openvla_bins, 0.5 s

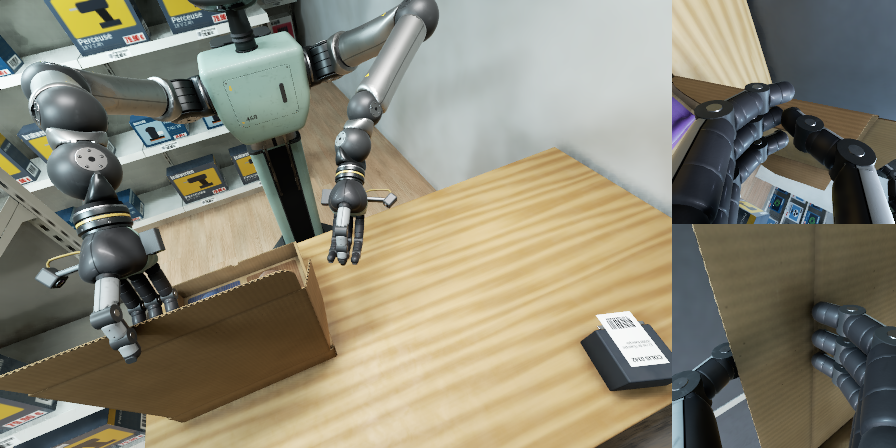R -246 148 385, 35 93 -4, -12 9 99, 45, tips 0 -32 145, 23 30 147, 0 30 146, -23 30 146. L 13 59 569, -9 96 -27, -18 -28 -94, 0, tips 0 6 144, 23 -2 145, 0 -7 147, -23 -2 145. Base. Camera 805, -12 -66 -74

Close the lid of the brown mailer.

128 129 130 105 137 125 88 128 129 128 128 127 128 128 128 128 128 128 128 128 128 128 128 128 128 0 128 128 128 128 128 128 128 128 128 128 128 128 128 128 128
